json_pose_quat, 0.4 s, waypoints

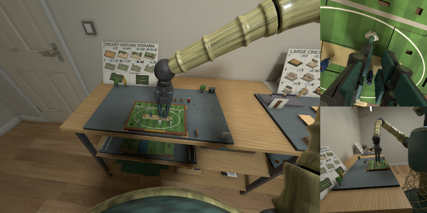R 580 -84 65, 0 0 -100, -25 -97 0, 16. Base. Head -7 42. Camera 133 -11 511, 74 -9 -67, -12 -99 0
{"arm": {"position": [0.580, -0.084, 0.065], "rotation": [0.001, -0.992, 0.125, 0.000], "gripper": 0.016}, "base": [0.000, 0.000, 0.000], "head": [-0.123, 0.733]}

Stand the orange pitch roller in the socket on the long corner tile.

{"arm": {"position": [0.575, -0.092, 0.100], "rotation": [0.001, -0.992, 0.124, 0.000], "gripper": 0.019}, "head": [-0.121, 0.733]}
